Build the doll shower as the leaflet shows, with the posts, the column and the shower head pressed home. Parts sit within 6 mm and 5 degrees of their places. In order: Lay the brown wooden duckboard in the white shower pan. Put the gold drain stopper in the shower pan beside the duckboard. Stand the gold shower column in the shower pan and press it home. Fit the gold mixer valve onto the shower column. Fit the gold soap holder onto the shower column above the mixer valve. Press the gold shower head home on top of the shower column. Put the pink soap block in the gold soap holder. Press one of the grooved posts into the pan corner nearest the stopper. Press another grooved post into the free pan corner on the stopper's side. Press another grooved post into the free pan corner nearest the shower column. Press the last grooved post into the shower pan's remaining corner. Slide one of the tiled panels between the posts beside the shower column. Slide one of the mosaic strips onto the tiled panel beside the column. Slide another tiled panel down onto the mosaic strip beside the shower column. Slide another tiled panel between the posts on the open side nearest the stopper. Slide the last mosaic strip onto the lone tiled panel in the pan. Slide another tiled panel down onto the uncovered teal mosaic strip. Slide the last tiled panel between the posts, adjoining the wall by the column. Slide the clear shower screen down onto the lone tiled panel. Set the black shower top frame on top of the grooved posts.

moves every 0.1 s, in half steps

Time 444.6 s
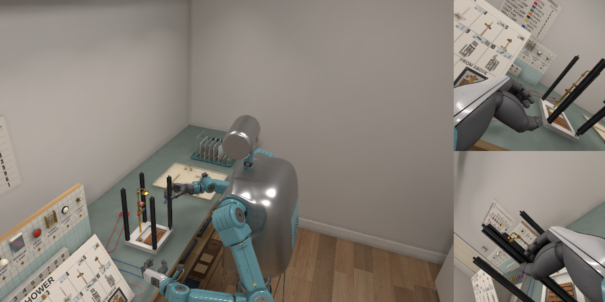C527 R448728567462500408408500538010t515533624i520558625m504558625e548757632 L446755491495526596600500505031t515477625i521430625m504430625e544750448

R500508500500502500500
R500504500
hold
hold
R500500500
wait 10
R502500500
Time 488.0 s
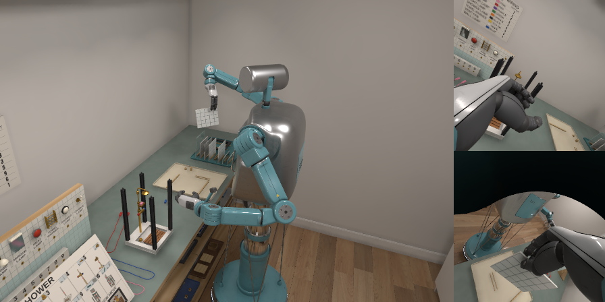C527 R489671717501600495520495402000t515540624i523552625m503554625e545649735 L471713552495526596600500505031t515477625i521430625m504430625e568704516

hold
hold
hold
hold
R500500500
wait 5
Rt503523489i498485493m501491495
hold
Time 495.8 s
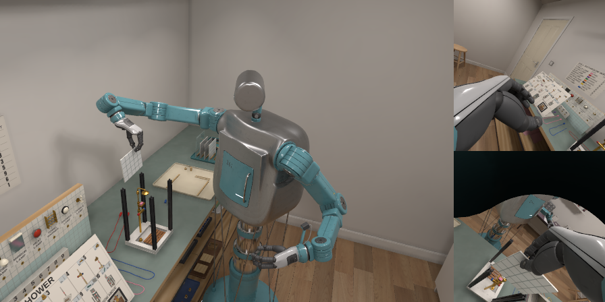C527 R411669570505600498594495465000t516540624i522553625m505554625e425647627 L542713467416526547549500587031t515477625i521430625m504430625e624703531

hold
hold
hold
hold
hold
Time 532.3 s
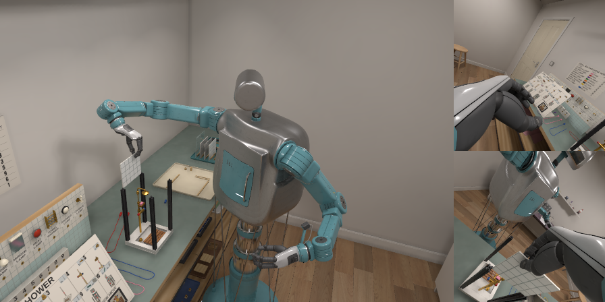C527 R411676570508599491593490464000t516539624i521553625m504554625e426646631 L542713467416526547549500587031t515477625i521430625m504430625e624703531

R500506500
R500508500
R500510500
R500510500
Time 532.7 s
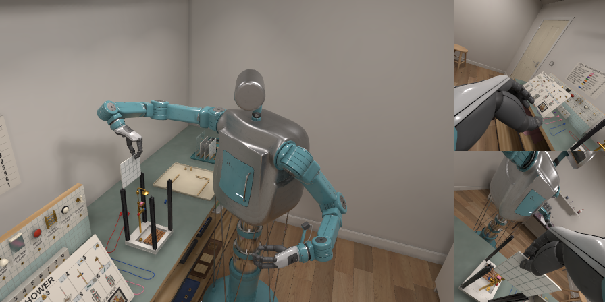C527 R411678570508599491593490464000t516539624i521553625m504554625e427647631 L542713467416526547549500587031t515477625i521430625m504430625e624703531

R500508500
R500508500
R500508500t501514495i499489495
hold
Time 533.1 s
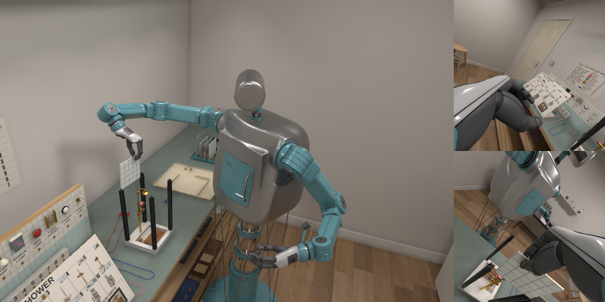C527 R411679570508599491593490464000t516539624i521553625m504554624e427648632 L542713467416526547549500587031t515477625i521430625m504430625e624703531

hold
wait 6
R500500502
R500500504500498500500
R500498506
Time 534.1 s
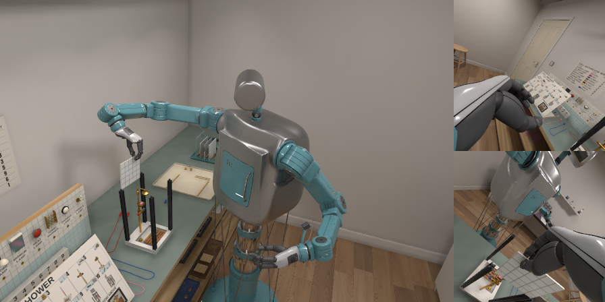C527 R411680570508599491593490464000t516539624i521553625m504554624e427648632 L542713467416526547549500587031t515477625i521430625m504430625e624703531

R500498506502498500500
R500498504502498500500
R498498502
R498496498
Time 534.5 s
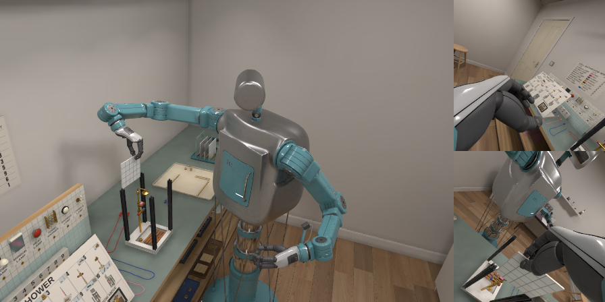C527 R411679571508599492593490465000t516539624i521553625m504554624e427648632 L542713467416526547549500587031t515477625i521430625m504430625e624703531

R498494494
R498492492
R498492494
R498494494
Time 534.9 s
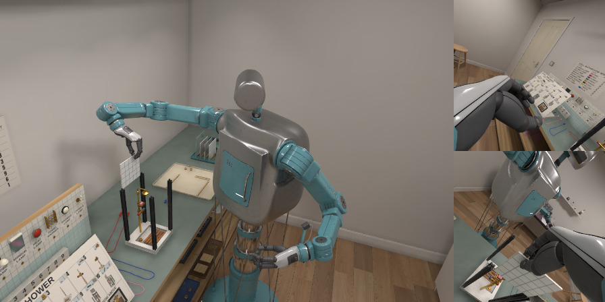C527 R410678570508599492593490465000t516539624i521552625m504554624e426647630 L542713467416526547549500587031t515477625i521430625m504430625e624703531

R498494494
R500494494
R500494496e500490500
R500494496498500500500
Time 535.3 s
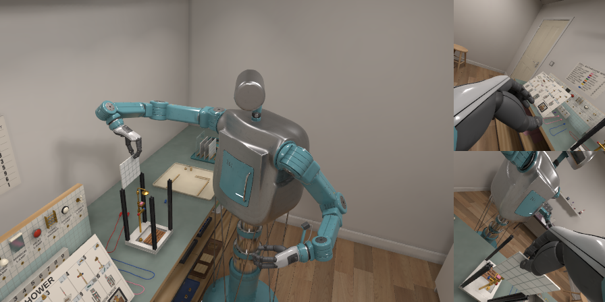C527 R410677569508599492593490465000t516539624i521552625m504554625e426646629 L542713467416526547549500587031t515477625i521430625m504430625e624703531

R498494498
R500494498498500500500
R500496500
hold
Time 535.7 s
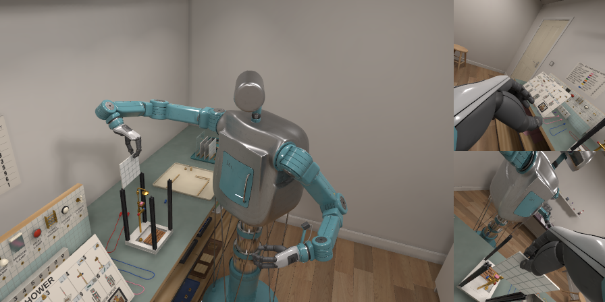C527 R410676568508599491593490465000t516539624i521552625m504554625e426645629 L542713467416526547549500587031t515477625i521430625m504430625e624704531

hold
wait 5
R500500502
R500502502
R502504502
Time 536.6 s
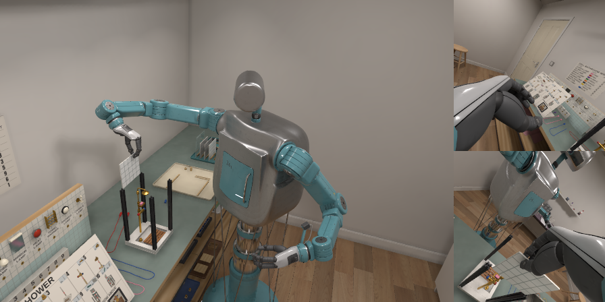C527 R410676569508599491593490465000t516539624i521552625m504554625e426645630 L542713467416526547549500587031t515477625i521430625m504430625e624704531

R500506502
R500506500
R500506500
R500504500t501515494i499490496
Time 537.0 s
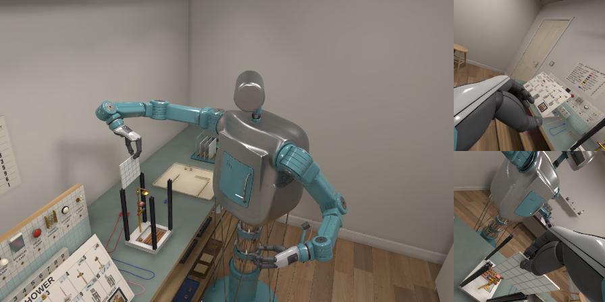C527 R410677569508599491593490465000t516539624i521552625m504554625e426646630 L542713467416526547549500587031t515477625i521430625m504430625e624704531

hold
R500500500
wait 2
R500500500
R502504500
R502508500500500502500
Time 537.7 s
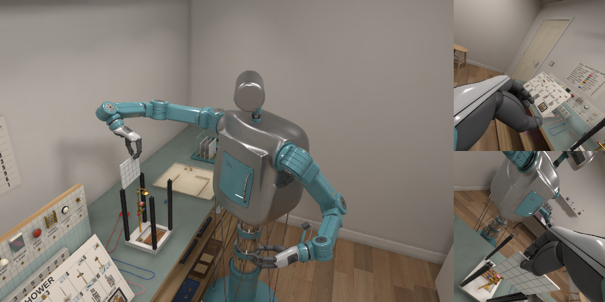C527 R410678569508599491593490465000t516539624i522553625m504554625e426646630 L542713467416526547549500587031t515477625i521430625m504430625e624704531

R502510498
R502510498500502502500
R502510498
R502510500
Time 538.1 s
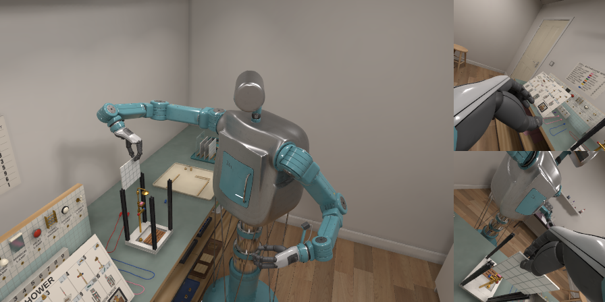C527 R410680569506599491593491464000t516539624i522553625m504554625e426647631 L542713467416526547549500587031t515477625i521430625m504430625e624704531

R502510500502500500500
R500510500
R500510500
R500510500
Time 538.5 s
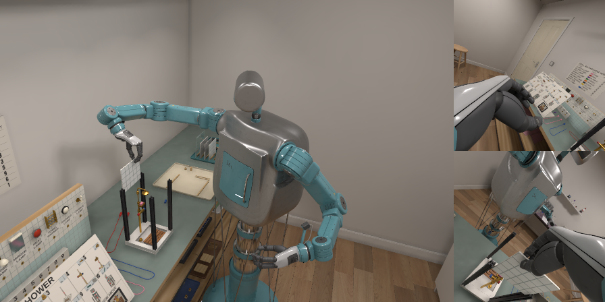C527 R410682569506599492593491464000t516539624i522553625m504554625e426648631 L542713467416526547549500587031t515477625i521430625m504430625e624704531

R500510500
R500510500
R500510500
R502512500
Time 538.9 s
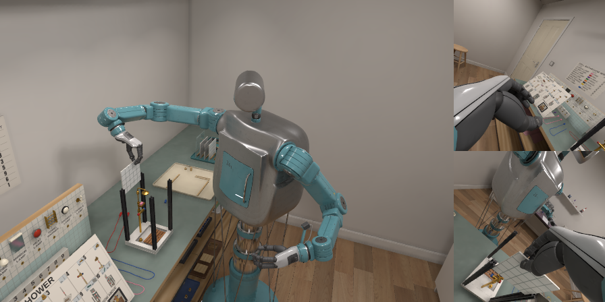C527 R410685569506599492593491464000t516539624i522553625m504554625e426649631 L542713467416526547549500587031t515477625i521430625m504430625e624704531

R502512500
R500510500
R498508500
R500506500
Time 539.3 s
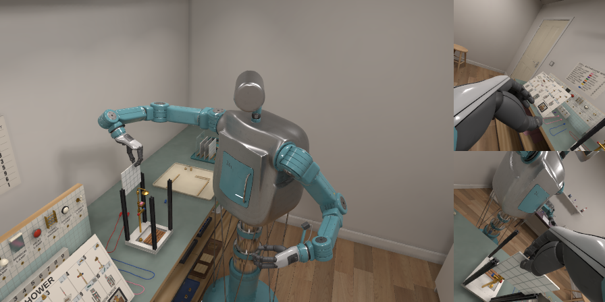C527 R410687569506599492593491464000t516539624i522553625m504554625e426650631 L542713467416526547549500587031t515477625i521430625m504430625e624704531

hold
hold
hold
R500500502
R500502502
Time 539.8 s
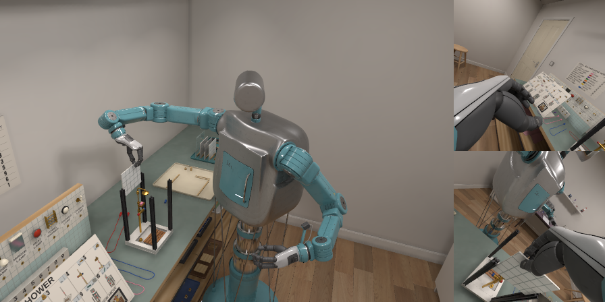C527 R411687569506599492593491464000t516539624i522553625m504554625e427650632 L542713467416526547549500587031t515477625i521430625m504430625e624704531

R498506502502500500500
R498510500
R500510500
R500510500500500498500
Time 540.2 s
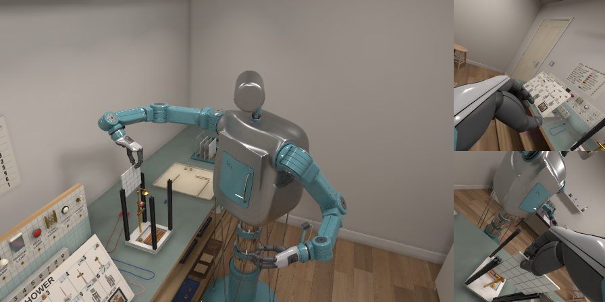C527 R410689569507600493593491464000t515539624i522553625m504554625e426650631 L542713467416526547549500587031t515477625i521430625m504430625e624704531

R500510502
R500510502
R500510502
R500512500
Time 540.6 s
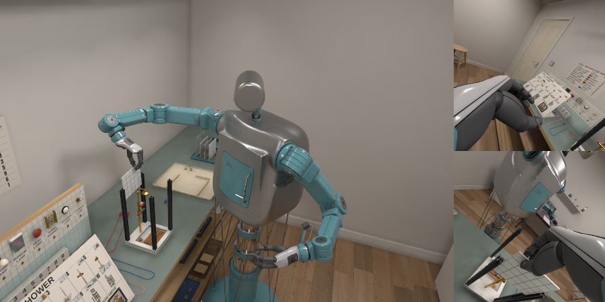C527 R410692569507599493593491464000t516539624i522553625m504554625e427651632 L542713467416526547549500587031t515477625i521430625m504430625e624704531

R500512500
R500512500
R500510500
R500510500
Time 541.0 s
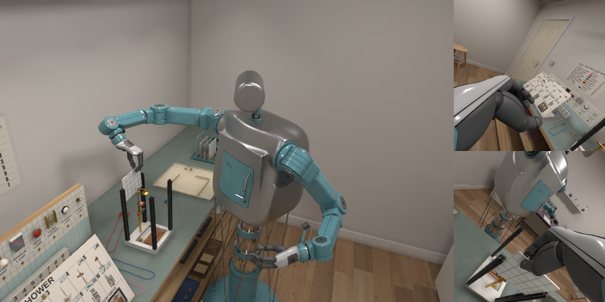C527 R410694569507599493593491464000t515539624i522553625m504554625e427652632 L542713467416526547549500587031t515477625i521430625m504430625e624704531

R500510500
R500512500
R500512500
R500512500
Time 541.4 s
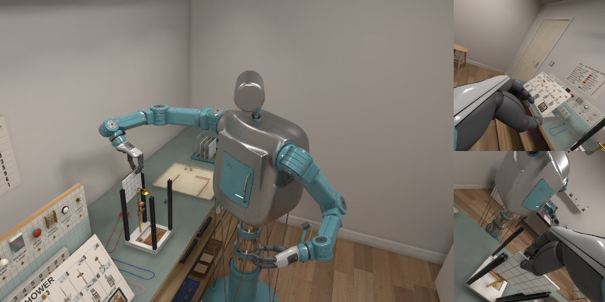C527 R411697569507599493593491464000t516539624i522553625m504554625e427653632 L542713467416526547549500587031t515477625i521430625m504430625e624704531

R500510500
R500510500
R500512502
R500512502
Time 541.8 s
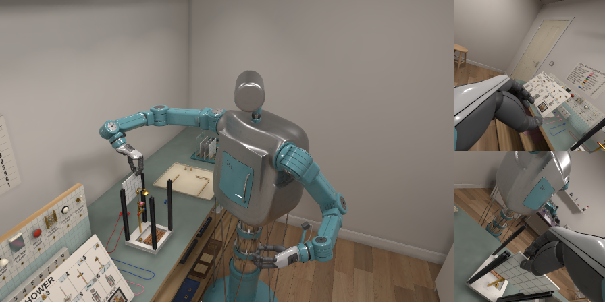C527 R410699570507599493593491464000t516539624i522553625m504554625e427654632 L542713467416526547549500587031t515477625i521430625m504430625e624704531

R500512500
R500510500
R500510500
R500510500e502496502
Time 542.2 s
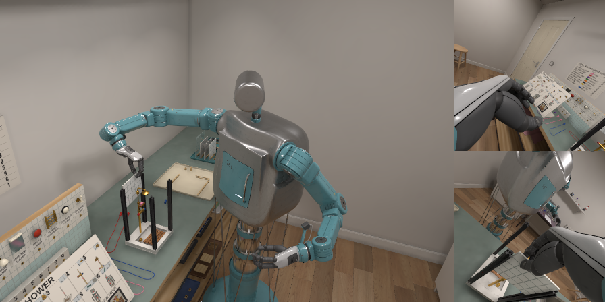C527 R411702570507599493593491464000t515539624i522553625m504554625e427655632 L542713467416526547549500587031t515477625i521430625m504430625e624704531

R500512500
R500512500
R502512502
R500510500
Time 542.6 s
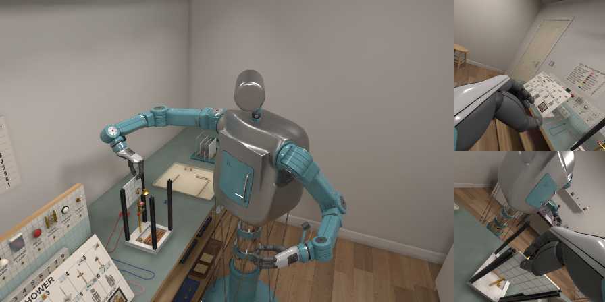C527 R411704570507599493593491464000t515539624i522553625m504554625e427655632 L542713467416526547549500587031t515477625i521430625m504430625e624703531

R500510500
R500512500500502500500
R500512500i498489495m501495498
R500510500
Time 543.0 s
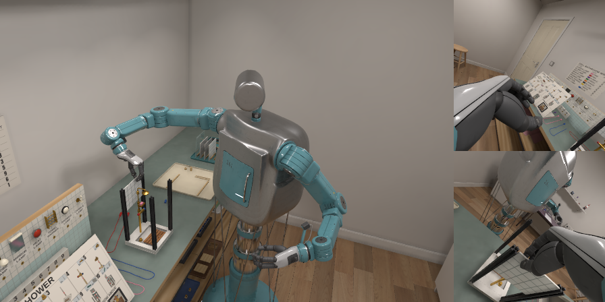C527 R411707570507599493593491463000t515539624i521553625m504554625e427656632 L542713467416526547549500587031t515477625i521430625m504430625e624703531

R500510500
R500512500
R500512500i500490496
R500512500
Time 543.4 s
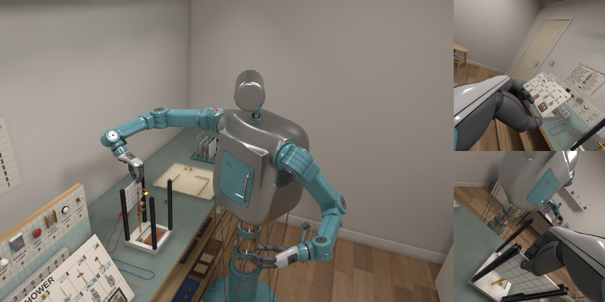C527 R411709570507599493593491463000t515539624i520552625m504554625e427657632 L542713467416526547549500587031t515477625i521430625m504430625e624703531

R500512500
R500512500
R500510500
R500510500
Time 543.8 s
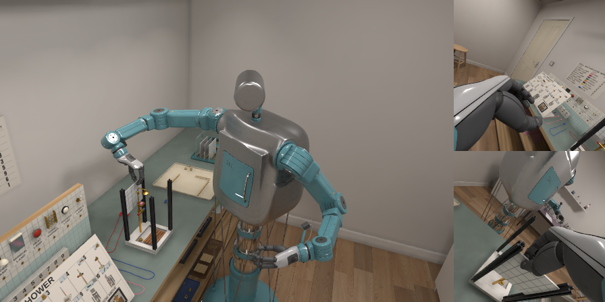C527 R411712570507599493593491463000t515539624i520552625m504554625e427658631 L542713467416526547549500587031t515477625i521430625m504430625e624703531

R500512500
R500512500
R500510500
R500510500
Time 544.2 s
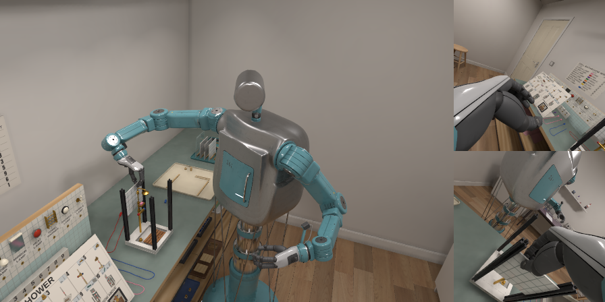C527 R411714570507599493593491463000t515539624i520552625m504554625e427659631 L542713467416526547549500587031t515477625i521430625m504430625e624703531

R500512500
R500512500
R500510500
R500510500498502500500
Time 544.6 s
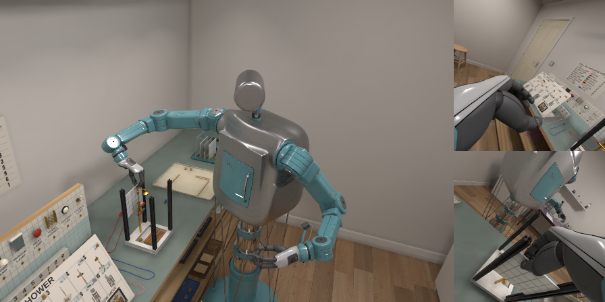C527 R411717570507599493593491463000t515539624i520552625m504554625e427660631 L542713467416526547549500587031t515477625i521430625m504430625e624703531

R500510500
R500510500
R500512500
R500512500
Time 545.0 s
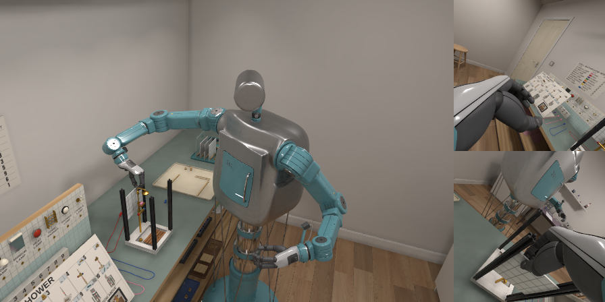C527 R411720570507599492592490463000t515539624i520552625m504554625e428661631 L542713467416526547549500587031t515477625i521430625m504430625e624703531

R500512500
R500512500t503515495
R500510500
R500510500
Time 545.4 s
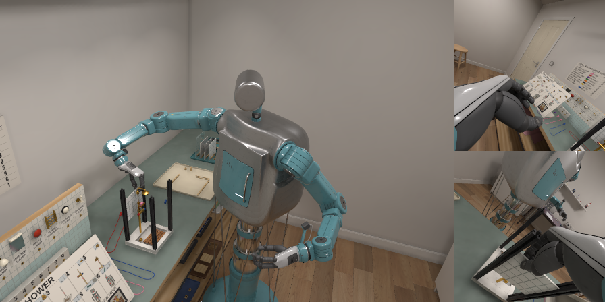C527 R411722570507599492592490463000t515539624i520552625m504554625e428662630 L542713467416526547549500587031t515477625i521430625m504430625e624703531

hold
hold
hold
R500502500
R500504500
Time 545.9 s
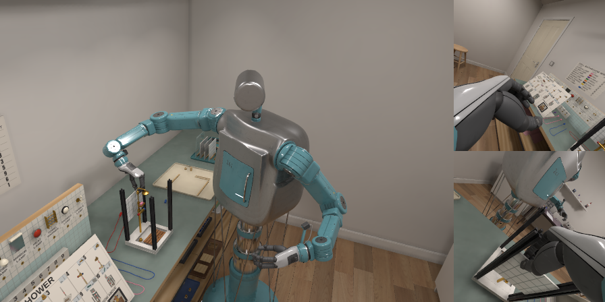C527 R411723570507599492592490463000t515539624i520553625m504554625e428663630 L542713467416526547549500587031t515477625i521430625m504430625e624703531

R500506500
R500508500
R500510502
R500512502
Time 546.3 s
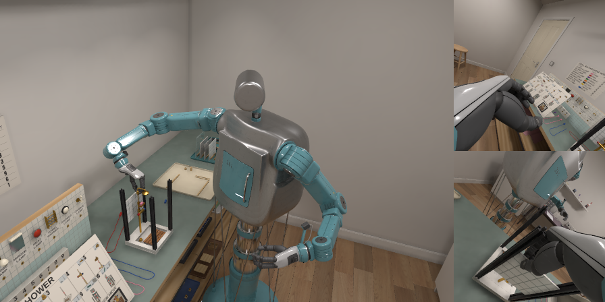C527 R411724570507599492592490463000t515539624i520553625m504554625e428663630 L542713467416526547549500587031t515477625i521430625m504430625e624703531

R500512500
R500512500
R500510500e498496498
R500510500
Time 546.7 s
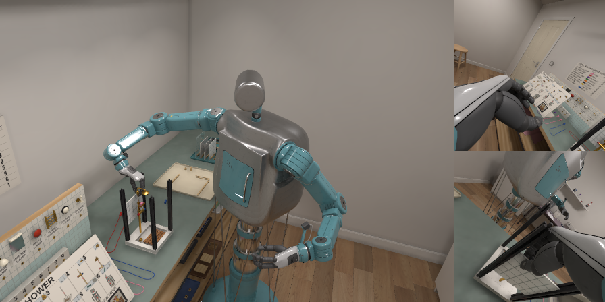C527 R411727570507599492592490463000t515539624i520553625m504554625e428664629 L542713467416526547549500587031t515477625i521430625m504430625e624703531

R500510500
R502512500
R500512500
R500512500
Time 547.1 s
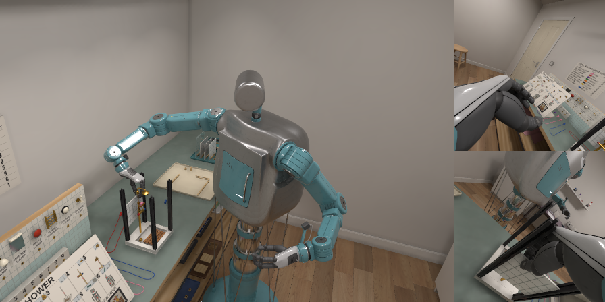C527 R411730570507599492592490463000t515539624i520553625m504554625e428665629 L542713467416526547549500587031t515477625i521430625m504430625e624703531

R500512500
R500510502
R500510502
R500512500
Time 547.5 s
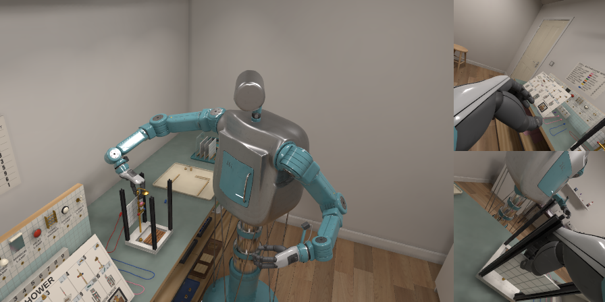C527 R411732570507599492592490463000t515539624i520553625m504554625e428666628 L542713467416526547549500587031t515477625i521430625m504430625e624703531

R500512500500500502500
R500512500
R500510500
R500510500
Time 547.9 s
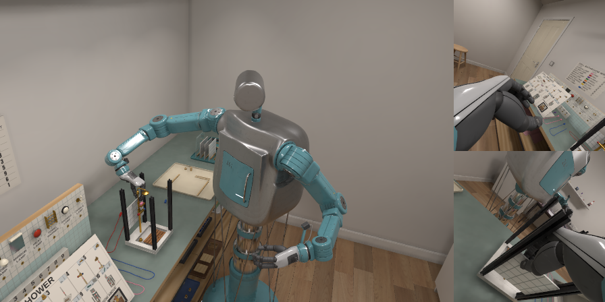C527 R411735570506599492592491463000t515539624i520553625m504554625e428667628 L542713467416526547549500587031t515477625i521430625m504430625e624703531

R500512500
R500512500
R500512500
R500512500
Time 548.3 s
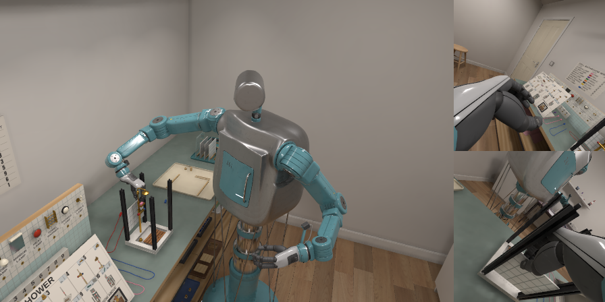C527 R411737570506599492592491463000t515539624i520553625m504554625e428668627 L542713467416526547549500587031t515477625i521430625m504430625e624703531

R500512500498500500500
R500510500
R500510500
R500512500
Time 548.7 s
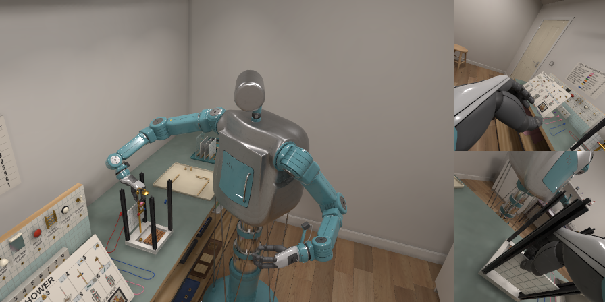C527 R411740570506599491592491463000t515539624i520553625m504554625e429669626 L542713467416526547549500587031t515477625i521430625m504430625e624703531

R500512502
R500512502
R500510500
R500510500
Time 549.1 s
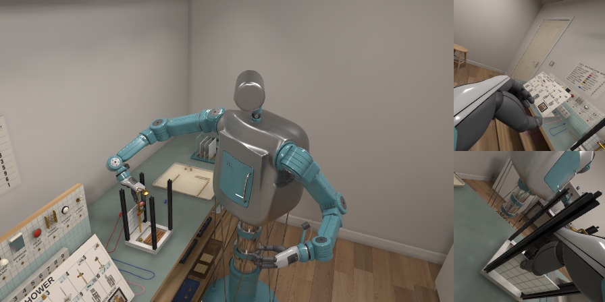C527 R411742570506599491592491463000t515539624i520553625m504554625e429670626 L542713467416526547549500587031t515477625i521430625m504430625e624703531

R500510500
R500510500
R500506500
hold
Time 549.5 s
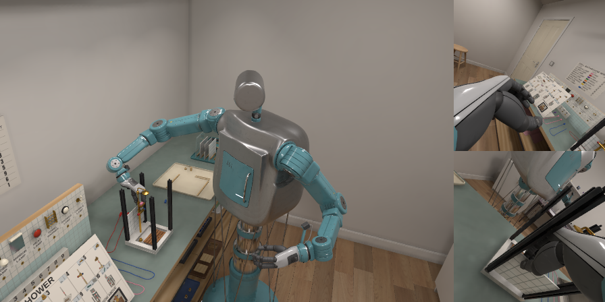C527 R411744570506599491592491463000t515539624i521553625m504554625e429671625 L542713467416526547549500587031t515477625i521430625m504430625e624703531

hold
R500500500
Ri500491496
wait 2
Rt502510497i500494498m500497499
Rt500502500i500498500m500499500
Rt500499500i499501500m500501500
Rt500499500i499501500m500501500
Rt500498499i499502499m500502499
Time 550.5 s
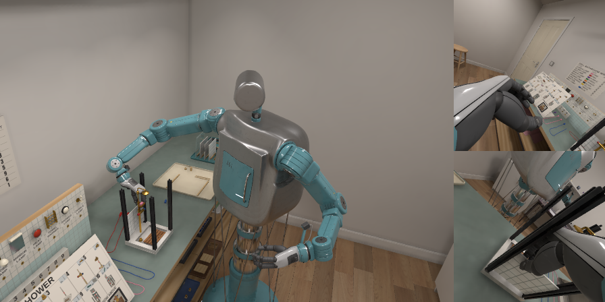C527 R411744570506599491592491463002t515537625i520554625m504555625e429671625 L542713467416526547549500587031t515477625i521430625m504430625e624703531

R500500500t500498500i500503500m500503500
Rt500497500
Rt500498500i501503500
Rm500501500
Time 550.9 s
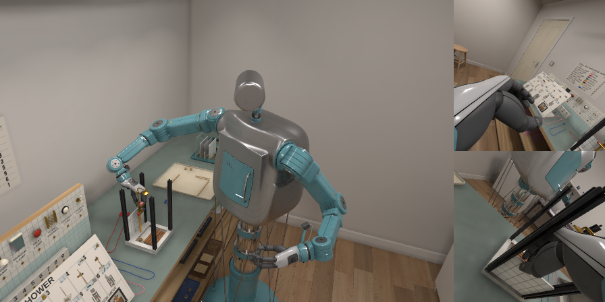C527 R411744570506599491592491463008t515535625i520557625m504558625e429671625 L542713467416526547549500587031t515477625i521430625m504430625e624703531

Rm500501500
Ri500501500
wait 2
R500498500
R500496500
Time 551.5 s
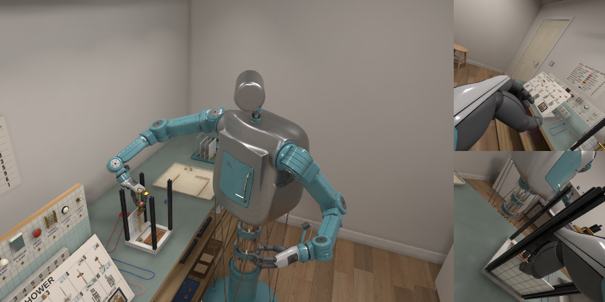C527 R411744570506599491592491463009t515535624i521558625m504559625e429671625 L542713467416526547549500587031t515477625i521430625m504430625e624703531

R500490500
R500484500
R500480500
R500478500
